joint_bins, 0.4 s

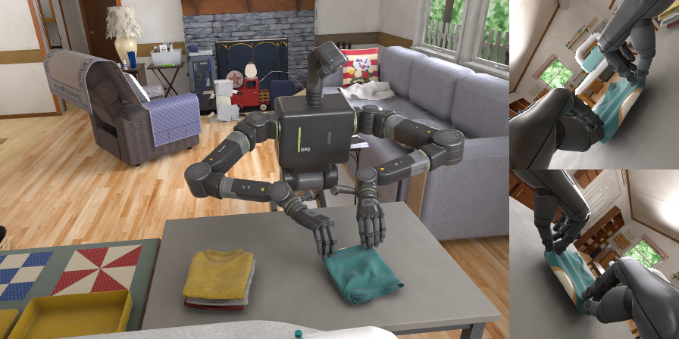R joints 75 45 -75 109 26 -36 41, 598 -70 850, 49 21 -84, 62 59 51, 0, tips 17 35 126, 26 47 125, 4 52 126, -13 47 122, -28 49 109. L joints 97 34 -105 116 8 -66 87, 577 46 849, 54 -3 -84, -79 33 -52, 0, tips 16 -39 125, 22 -54 127, 4 -53 126, -12 -47 122, -27 -49 110. Torso joints 183. Base. Camera 1495 -334 1547, -90 6 -42, 8 100 -4

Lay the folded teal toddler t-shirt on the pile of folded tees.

160 123 120 118 179 116 109 0 128 128 128 128 128 128 128 128 128 128 128 128 128 128 128 148 130 138 121 174 141 110 0 128 128 128 128 128 128 128 128 128 128 128 128 128 128 128 127 128 128 128
